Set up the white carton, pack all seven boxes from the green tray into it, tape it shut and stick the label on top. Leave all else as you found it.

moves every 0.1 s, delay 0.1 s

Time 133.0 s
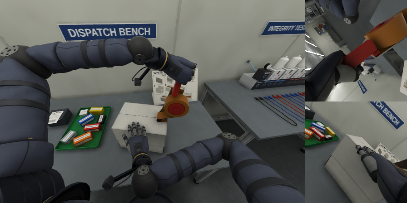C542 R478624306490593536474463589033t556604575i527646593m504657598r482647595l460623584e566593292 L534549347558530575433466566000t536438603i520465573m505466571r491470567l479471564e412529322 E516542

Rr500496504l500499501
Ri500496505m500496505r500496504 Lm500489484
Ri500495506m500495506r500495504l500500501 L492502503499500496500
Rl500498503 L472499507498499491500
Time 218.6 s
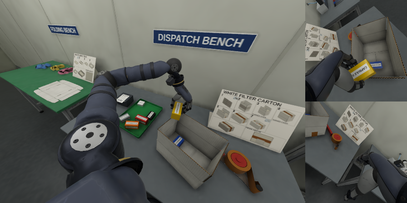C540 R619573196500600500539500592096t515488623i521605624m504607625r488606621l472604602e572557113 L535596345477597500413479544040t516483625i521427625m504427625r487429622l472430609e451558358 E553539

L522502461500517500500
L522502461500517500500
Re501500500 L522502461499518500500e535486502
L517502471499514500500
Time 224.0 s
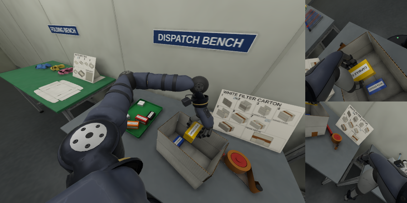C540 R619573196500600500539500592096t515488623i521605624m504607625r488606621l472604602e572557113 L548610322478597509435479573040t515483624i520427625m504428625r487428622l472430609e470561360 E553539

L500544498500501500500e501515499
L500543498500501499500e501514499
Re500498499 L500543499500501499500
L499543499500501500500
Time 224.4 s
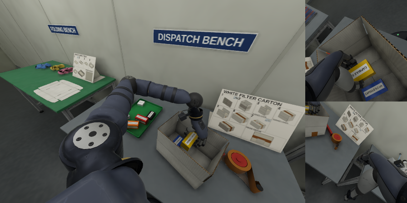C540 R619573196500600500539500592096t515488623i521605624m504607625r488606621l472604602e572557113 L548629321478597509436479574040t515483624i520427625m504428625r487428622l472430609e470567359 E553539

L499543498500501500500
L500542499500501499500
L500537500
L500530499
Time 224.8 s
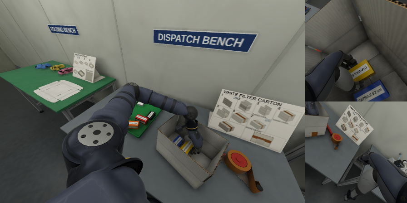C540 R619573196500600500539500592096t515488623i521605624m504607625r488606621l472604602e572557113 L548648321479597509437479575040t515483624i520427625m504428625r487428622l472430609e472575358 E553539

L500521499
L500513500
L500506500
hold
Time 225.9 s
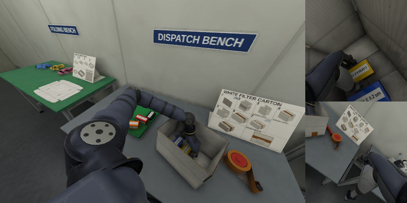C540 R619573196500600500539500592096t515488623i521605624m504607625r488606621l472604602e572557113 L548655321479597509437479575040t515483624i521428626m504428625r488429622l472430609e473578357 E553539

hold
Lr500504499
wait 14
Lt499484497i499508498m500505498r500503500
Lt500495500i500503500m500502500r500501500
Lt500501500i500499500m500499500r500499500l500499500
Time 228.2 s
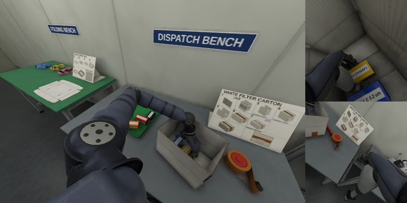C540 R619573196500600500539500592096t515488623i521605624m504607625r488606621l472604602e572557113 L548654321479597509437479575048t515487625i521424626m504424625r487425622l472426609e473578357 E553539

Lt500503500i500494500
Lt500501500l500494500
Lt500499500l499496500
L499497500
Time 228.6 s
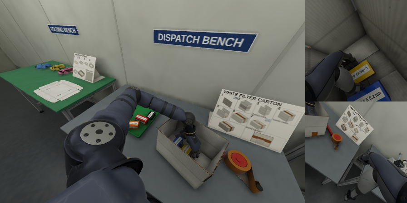C540 R619573196500600500539500592096t515488623i521605624m504607625r488606621l472604602e572557113 L548654321479597509437479575056t515489625i521418626m504418625r487417622l472416609e473578357 E553539

L499478501500499500500l500499500
L498457502500497500500
L493450504500491499500e482477505
L489453505501486499500e475477504
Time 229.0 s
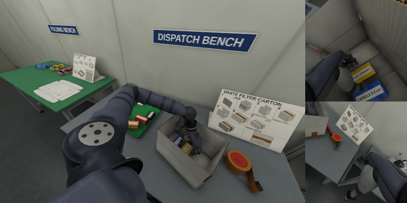C540 R619573196500600500539500592096t515488623i521605624m504607625r488606621l472604602e572557113 L547639322479597508432480570055t515489625i521418626m504418625r487417622l472415609e468571359 E553539

L488454507501483499500e472478502
L488454508500482498500e470479500
L487455508500482498500
L487455508500482499500
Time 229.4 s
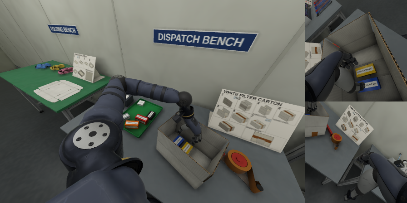C540 R619572196500600500539500592096t515488623i521605624m504607625r488606621l472604602e572557113 L541618325481598503415482549055t515489625i521418626m504418625r487417622l472415609e455561359 E553539

L487455508500481499500
L488455508501481498500
L487455508501482498500
L486457508500482499500
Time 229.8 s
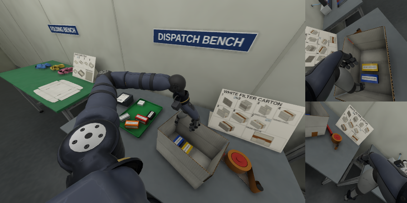C540 R619572196500600500539500592096t515488623i521605624m504607625r488606621l472604602e572557113 L535598328484599499404484522055t515489625i521418626m504418625r487417622l472415609e444556356 E553539

L483461510500482499500
L479466513501483499500
L473474516501483499500
L467481519500483498500
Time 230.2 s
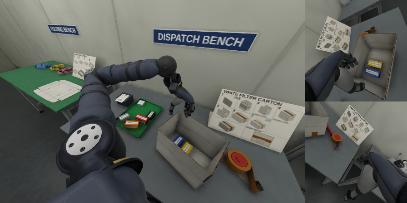C540 R619572196500600500539500592096t515488623i521605624m504607625r488606621l472604602e572557113 L526583334487599496401487495055t515489625i521418626m504418625r487417622l472415609e433553352 E553539

L461489523500483498500
L457495526501484499500
L455499526501484499500
Re500499500 L454500527501484499500e461511465
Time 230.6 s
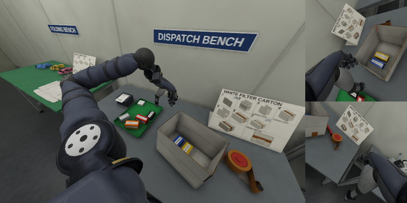C540 R620572196500600500539500592096t515488623i521605624m504607625r488606621l472604602e572557113 L508580345491599494405490469055t515489625i521418626m504418625r487417622l472415609e413556339 E553539

L454500527501484499500e466512464
L455501527500483499500e470511465
L458505525500483499500e474510466
L461511523501483499500
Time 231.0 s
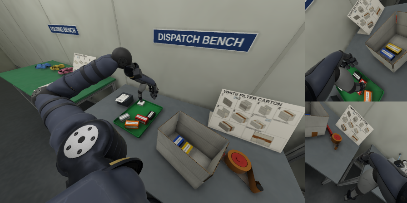C540 R620572196500600500539500592096t515488623i521605624m504607625r488606621l472604602e572556113 L488581357496600492416492446055t515489625i521418626m504418625r487417622l472415609e400561324 E553539

L467518519501483499500
L472525516501483498500
L478532513501483498500e487505472
L483538510501482498500e489505475
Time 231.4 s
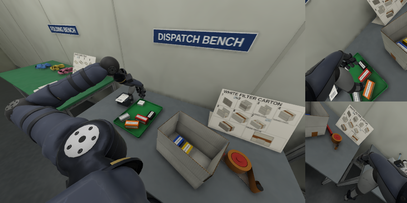C540 R620572196500600500539500592096t515488623i521605624m504607625r488606621l472604602e572556113 L475592365501600493433495426055t515489625i521418626m504418625r487417622l472415609e392563310 E553539

L485542508501481498500e492503478
L486544508501482499500e494504483
L487544508501482499500e496505488
L486544507501481498500e498505491
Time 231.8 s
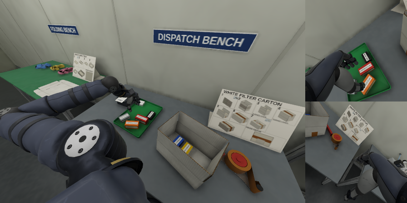C540 R619573196500600500539500592096t515488623i521605624m504607625r488606621l472604602e572556113 L469611368505600494457497410055t515489625i521418626m504418625r487417622l472415609e390565303 E553539

L486544507501481498500e499510493
L486544508501482498500e501515496
L487543508502482498500e502516498
L487541507501483499500e503519499
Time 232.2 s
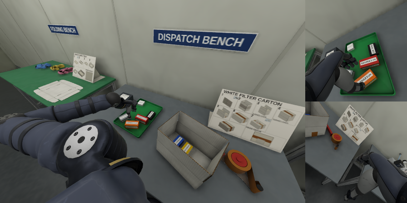C540 R619572196500600500539500592096t515488623i521605624m504607625r488606621l472604602e572556113 L463631372510600498484499401055t515489625i521418626m504418625r487417622l472415609e390571300 E553539

L492525504501490499500e503514499
L498508501501496500500
hold
hold
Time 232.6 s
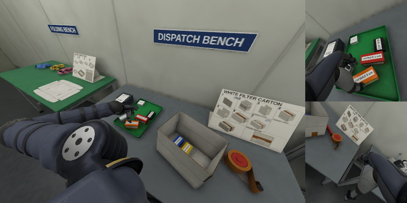C540 R619572196500600500539500592096t515488623i521605624m504607625r488606621l472604602e572556113 L461638373510599500494500400055t515489625i521418626m504418625r487417622l472415609e391574300 E553539

hold
hold
hold
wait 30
L499508500t500504500i500496500m500496501r500496500l500498500
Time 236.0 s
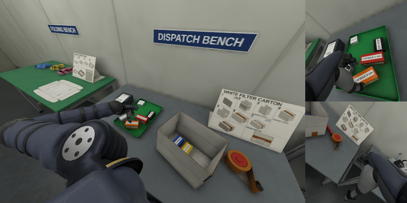C540 R619572196500600500539500592096t515488623i521605624m504607625r488606621l472604602e572556113 L461637373510599500493500400055t515489625i521418626m504418625r487417622l472415609e391574300 E553539

L499516500
L499519500500501500500m500497500l500498500
L499519500l500498500
L500522500e503510501
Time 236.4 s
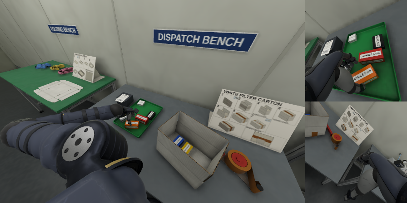C540 R619572196500600500539500592096t515488623i521605624m504607625r488606621l472604602e572556113 L461645373510599499492500400063t515492625i521414626m504415625r487414622l472412609e391576301 E553539

L500524500e504513501
L500521500
L500515500
L500507500
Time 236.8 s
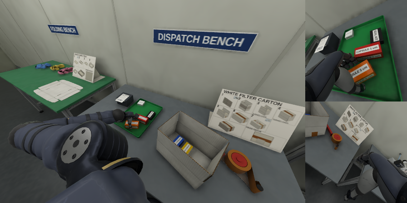C540 R619572196500600500539500592096t515488623i521605624m504607625r488606621l472604602e572556113 L461654373510599499493500400063t515492625i521414626m504414625r487414622l472411609e393580302 E553539

L500502500
hold
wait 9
Lt500496500i500504500m500505500r500505500l500504500
hold
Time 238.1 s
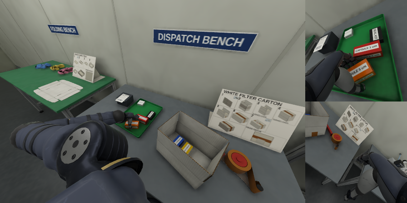C540 R619572196500600500539500592096t515488623i521605624m504607625r488606621l472604602e572556113 L461655373510599500493500400061t515492625i521415626m504416625r487415622l473413610e393581302 E553539

Lt500496500i500504500m500505500r500505500l500504500
Lt500496500i500505500m500505500r500505500l500504500
Lt500496500i500505500m500505500r500505500
Lt500496500i500505500m500505500r500505500l500503500
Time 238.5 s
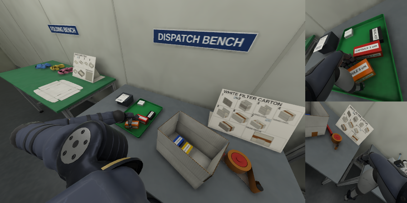C540 R619572196500600500539500592096t515488623i521605624m504607625r488606621l472604602e572556113 L461655373510599500493500400049t515486625i521422626m504423625r487422622l473419610e393581302 E553539

Lt500496500i500506500m500505500r500505500l500503500
Lt500496500i500506500m500505500r500506500l500503500
Lt500496500i500506500m500502500r500506500l500503500
Lt500496499i500502499r500505500l500508500
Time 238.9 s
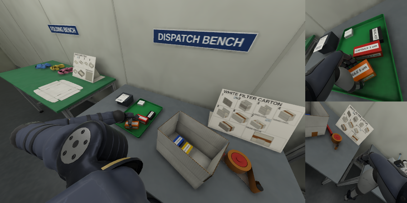C540 R619572196500600500539500592096t515488623i521605624m504607625r488606621l472604602e572556113 L461655373510599500493500400042t515484625i521427626m504427625r487428622l473422610e393581302 E553539

Lt500487498i500505499m500502499r500502499
Lt501479496i499509498m500504499r501503499
L500488500t501478496i499510498m500505499
L501466499500501500500i500512497m500506498l500503500
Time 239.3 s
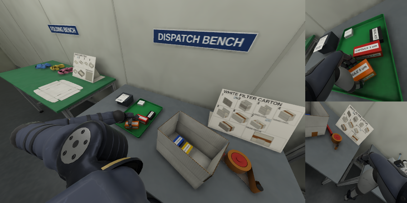C540 R619572196500600500539500592096t515488623i521605624m504607625r488606621l472604602e572556113 L461653373510599499493500400040t516482624i521427625m504427625r487428622l473429610e393580302 E553539

L507457496500506500500e494479498
L514462491500512500500t500479495l500501500e495480499
L518469489500515500500l500501499e497482502
L521473488499517500500
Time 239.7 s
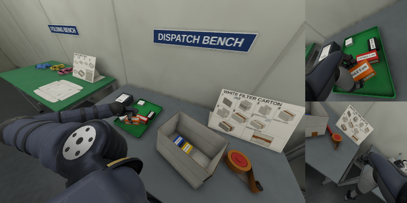C540 R619573196500600500539500592096t515488623i521605624m504607625r488606621l472604602e572556113 L466636370510599498477500403039t516482624i521428625m504428625r488429622l472430609e390571302 E553539

L522474487499519500500
L522474486500519500500
L522474486500519499500
L522475487500519499500e502491507
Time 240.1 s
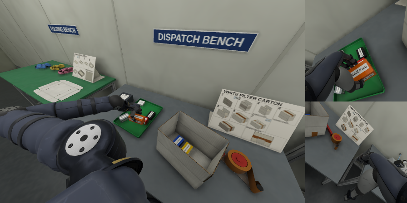C540 R619572196500600500539500592096t515488623i521605624m504607625r488606621l472604602e572556113 L476624363509599495450500413039t516482624i521428625m504428625r488429622l472430609e390562305 E553539

L522475487500519500500t499479496l501501500e503495509
L522474487500519500500
L522474486500519500500
L522474487500518500500
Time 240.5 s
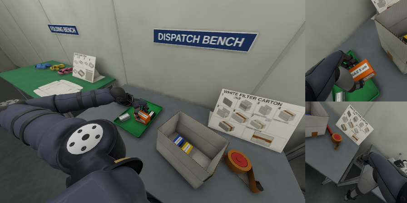C540 R619572196500600500539500592096t515488623i521605624m504607625r488606621l472604602e572556113 L485613357507600493427500432039t516482624i521428625m504428625r488429622l473430609e392560309 E553539

L522475487499518500500
L522475487499519500500
L522475487500519500500t498478495i499511498m500505499l500500501e512503522
L523475486500518499500e515504524
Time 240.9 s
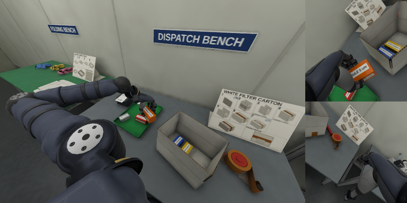C540 R619572196500600500539500592096t515488623i521605624m504607625r488606621l472604602e572556113 L495602351504600491411500455039t516482624i521428625m504428625r488429622l473430609e396560318 E553539

L524477486500518499500
L525481485499519500500
L526483484499519500500
L527486483500518500500
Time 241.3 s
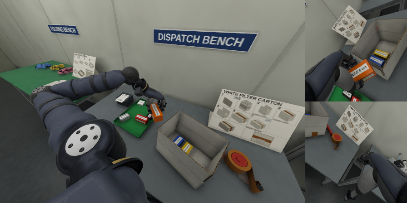C540 R619572196500600500539500592096t515488623i521605624m504607625r488606621l472604602e572556113 L506593344502599490401500483039t515482624i521428625m504428625r488429622l473429610e405559330 E553539

L529489482500518500500
L530491481500519500500
L531494481500519500500
L533497480500518500500
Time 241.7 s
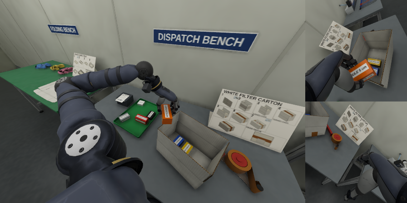C540 R619572196500600500539500592096t515488623i521605624m504607625r488606621l472604602e572556113 L519589336498599490401500512039t515482624i521428625m504428625r488429622l473429610e419556343 E553539

L534500479499518500500
L535502478499519499500
L536505477500519499500e546494521
L536507477500518500500e549492518
